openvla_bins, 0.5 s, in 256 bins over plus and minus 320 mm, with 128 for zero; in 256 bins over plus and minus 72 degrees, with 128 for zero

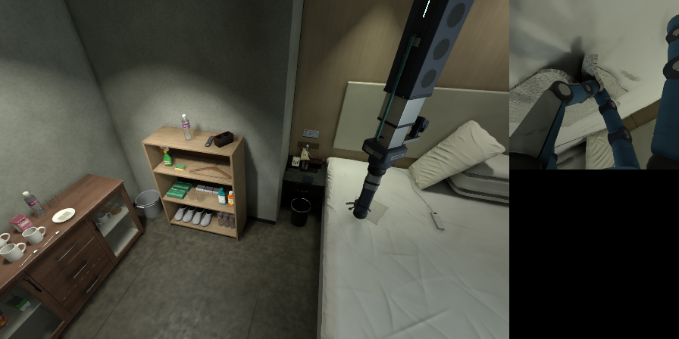R 919 335 2037, 25 38 89, 37 -89 27, 0, tips 0 -4 146, 98 0 141, 0 10 150, -96 0 142. Base. Camera 1529, 0 -80 -60

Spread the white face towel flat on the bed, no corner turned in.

115 126 126 138 146 135 0 128 128 128 127 128 129 128 128 128 129 128 128 128 128 128
